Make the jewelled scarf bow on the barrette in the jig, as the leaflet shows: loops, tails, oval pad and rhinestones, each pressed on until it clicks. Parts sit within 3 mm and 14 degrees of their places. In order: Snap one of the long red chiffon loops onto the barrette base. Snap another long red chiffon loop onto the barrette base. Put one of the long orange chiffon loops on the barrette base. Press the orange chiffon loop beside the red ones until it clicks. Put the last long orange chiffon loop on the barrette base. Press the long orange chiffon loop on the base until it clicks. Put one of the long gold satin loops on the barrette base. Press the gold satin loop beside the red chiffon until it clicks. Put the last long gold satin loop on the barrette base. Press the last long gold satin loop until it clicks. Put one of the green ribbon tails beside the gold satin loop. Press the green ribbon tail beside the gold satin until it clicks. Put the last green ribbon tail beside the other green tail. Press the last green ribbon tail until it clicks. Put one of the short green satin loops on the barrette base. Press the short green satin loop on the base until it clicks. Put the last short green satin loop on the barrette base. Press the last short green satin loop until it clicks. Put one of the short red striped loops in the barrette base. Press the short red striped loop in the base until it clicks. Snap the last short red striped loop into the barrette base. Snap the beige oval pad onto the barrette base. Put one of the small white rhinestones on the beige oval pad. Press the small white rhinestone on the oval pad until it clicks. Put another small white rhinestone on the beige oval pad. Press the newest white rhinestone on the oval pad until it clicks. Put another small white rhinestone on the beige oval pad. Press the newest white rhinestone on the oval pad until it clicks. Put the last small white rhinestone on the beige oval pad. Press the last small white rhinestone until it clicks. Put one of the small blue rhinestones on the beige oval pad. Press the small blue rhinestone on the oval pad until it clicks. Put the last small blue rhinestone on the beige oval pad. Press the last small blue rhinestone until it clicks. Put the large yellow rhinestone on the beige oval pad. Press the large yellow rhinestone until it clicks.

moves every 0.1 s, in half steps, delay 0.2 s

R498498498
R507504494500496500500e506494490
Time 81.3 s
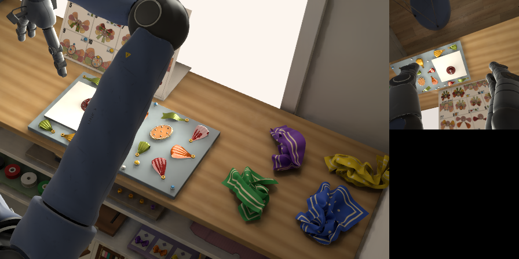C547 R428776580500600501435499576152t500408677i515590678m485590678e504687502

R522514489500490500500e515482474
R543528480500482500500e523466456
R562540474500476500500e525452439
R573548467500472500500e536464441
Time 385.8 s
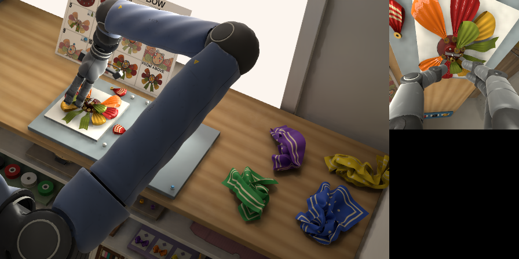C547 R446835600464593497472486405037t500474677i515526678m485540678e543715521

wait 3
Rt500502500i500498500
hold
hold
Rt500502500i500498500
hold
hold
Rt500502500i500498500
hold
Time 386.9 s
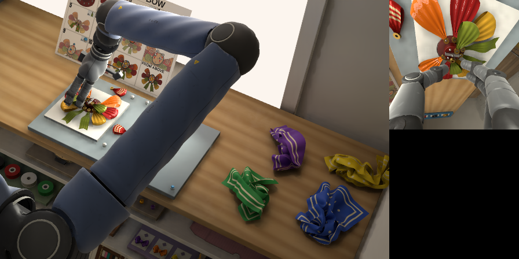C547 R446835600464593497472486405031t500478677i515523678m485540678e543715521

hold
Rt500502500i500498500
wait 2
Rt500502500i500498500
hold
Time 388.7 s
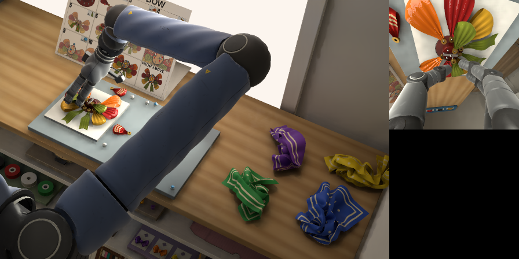C547 R447834600456590502465485408024t500483677i515519679m485540678e552720516

hold
R498498498500502502500
hold
hold
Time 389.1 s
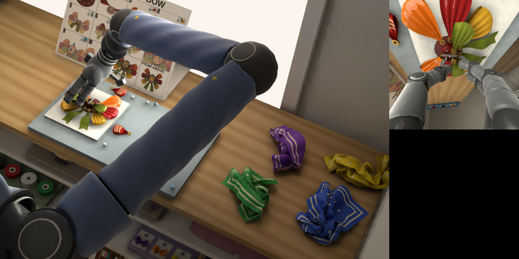C547 R447834600454589504462485409024t500483678i515519679m485540678e554722514

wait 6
R498498500
hold
R500498500
R500498500
R500500500
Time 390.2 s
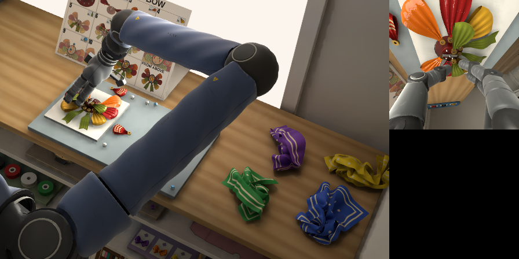C547 R447834600454588505462485409024t500483678i515519679m485540678e555723514

hold
hold
R498500498
hold
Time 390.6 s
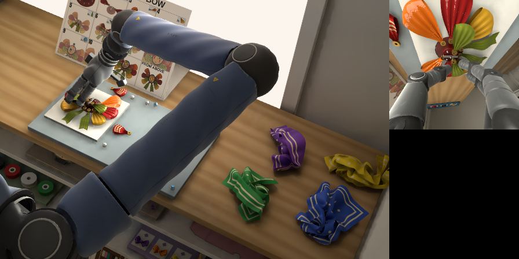C547 R447834600454588505462485409024t500483678i515519679m485540678e555723514

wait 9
R500498498
hold
hold
R496500499
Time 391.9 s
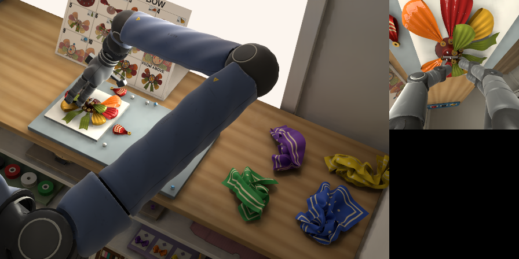C547 R448834600454588505461485409024t500483678i515519679m485540678e555723514

hold
R498500500
R498500500
hold
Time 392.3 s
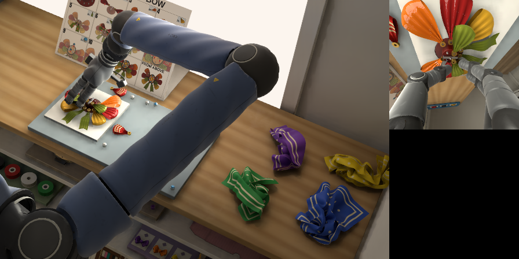C547 R448835600454588505462485409024t500483678i515519679m485540678e555723514

hold
hold
hold
hold
hold
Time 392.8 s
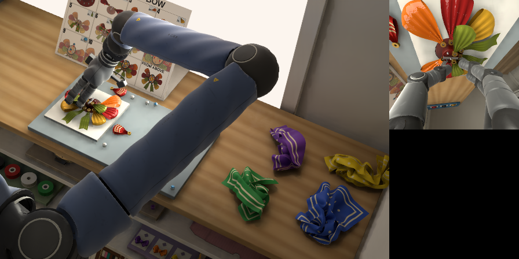C547 R448835600454588505462485409024t500483678i515519679m485540678e555723514

hold
R498500500
hold
R498500498
R498500498
R498500498
R498500498
